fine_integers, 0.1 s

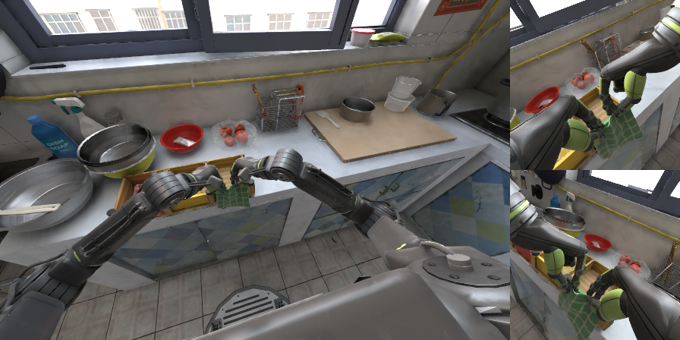R 452 -55 141, 4 35 -94, 95 28 14, 0, tips 19 43 123, 25 58 126, 6 57 125, -10 43 56, -22 41 51. L 452 3 135, 3 -32 -95, -95 28 -13, 0, tips 16 -35 126, 25 -49 125, 7 -50 126, -10 -43 56, -22 -42 51. Base. Head -15 48. Camera 99 -21 599, 65 -17 -74, -26 -97 0
45213,-5510,14107,-17230,-23633,-4612,0,1903,4330,12267,2494,5826,12596,641,5681,12468,-1039,4305,5581,-2169,4145,5126,45156,327,13534,17378,-23778,4245,0,1645,-3512,12571,2516,-4912,12537,737,-5029,12620,-1017,-4344,5574,-2191,-4172,5093,0,0,0,-2621,8373

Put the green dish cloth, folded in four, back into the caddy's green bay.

45522,-5488,14005,-17227,-23635,-4616,52,1853,6551,11154,2082,4206,11914,518,4473,11786,-1054,4276,5576,-2122,4140,5129,45465,349,13433,17375,-23780,4245,0,1817,-6916,11069,1868,-3347,11854,422,-3503,11699,-1014,-4307,5563,-2150,-4158,5118,-2,-26,-1,-2642,8367
